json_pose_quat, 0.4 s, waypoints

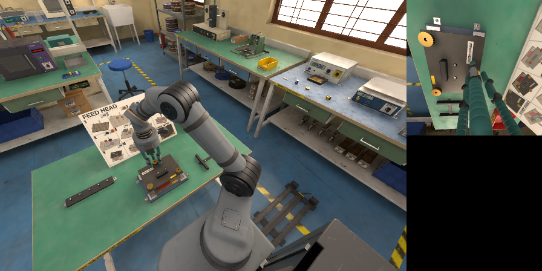R 524 43 84, 0 0 -100, 66 75 0, 35. Base. Camera 6 122 761, 56 -40 -72, -58 -81 0
{"arm": {"position": [0.524, 0.043, 0.084], "rotation": [0.000, -0.351, -0.936, -0.002], "gripper": 0.035}, "base": [0.000, 0.000, 0.000]}

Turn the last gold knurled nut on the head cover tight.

{"arm": {"position": [0.524, 0.042, 0.084], "rotation": [-0.002, -0.100, -0.995, 0.002]}}
